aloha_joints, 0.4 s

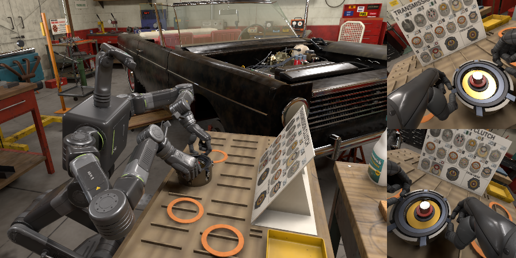R joints 89 53 -66 142 -125 92 -81, 428 -130 66, 6 31 -95, 98 -19 0, 2, tips 17 34 107, 18 58 109, 7 43 72, -10 41 65, -21 39 59. L joints 105 39 -85 128 60 -73 90, 454 20 66, -6 -30 -95, -98 17 1, 2, tips 18 -34 106, 18 -59 108, 7 -44 69, -10 -41 62, -22 -40 56. Torso joints 148. Base. Camera 556 -1014 642, -11 91 -40, 99 11 -3
[1.825, 0.672, -1.479, 2.232, 1.056, -1.277, 1.563, 0.02, 0.018, -0.034, 0.106, 0.018, -0.059, 0.108, 0.007, -0.044, 0.069, -0.010, -0.041, 0.062, -0.022, -0.040, 0.056, 1.550, 0.932, -1.155, 2.486, -2.174, 1.606, -1.412, 0.02, 0.017, 0.034, 0.107, 0.018, 0.058, 0.109, 0.007, 0.043, 0.072, -0.010, 0.041, 0.065, -0.021, 0.039, 0.059, 0.148, 0.000, 0.000, 0.000]

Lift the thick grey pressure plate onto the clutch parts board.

[1.819, 0.679, -1.482, 2.235, 1.048, -1.273, 1.561, 0.12, 0.017, -0.028, 0.106, 0.017, -0.066, 0.107, 0.007, -0.044, 0.073, -0.010, -0.040, 0.065, -0.022, -0.040, 0.058, 1.540, 0.943, -1.159, 2.493, -2.184, 1.597, -1.414, 0.12, 0.017, 0.027, 0.107, 0.017, 0.066, 0.108, 0.007, 0.043, 0.073, -0.010, 0.041, 0.065, -0.021, 0.039, 0.059, 0.148, 0.000, 0.000, 0.000]
